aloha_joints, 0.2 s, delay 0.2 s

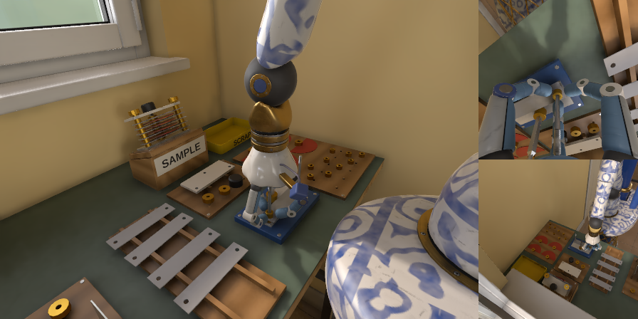R joints 1 24 5 139 -7 17 -20, 358 18 22, 0 0 -100, 86 50 0, 23, tips 0 -20 132, 17 9 132, -17 10 132. Torso joints 505. Base. Camera 149 348 365, 56 -67 -49, -78 -62 -5
[0.020, 0.411, 0.088, 2.430, -0.116, 0.303, -0.356, 0.16, 0.000, -0.020, 0.132, 0.017, 0.009, 0.132, -0.017, 0.010, 0.132, 0.505, 0.000, 0.000, 0.000]

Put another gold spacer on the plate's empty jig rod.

[0.074, 0.235, 0.138, 2.411, -0.065, 0.499, -0.410, 0.16, 0.000, -0.020, 0.132, 0.017, 0.010, 0.132, -0.017, 0.010, 0.132, 0.505, 0.000, 0.000, 0.000]
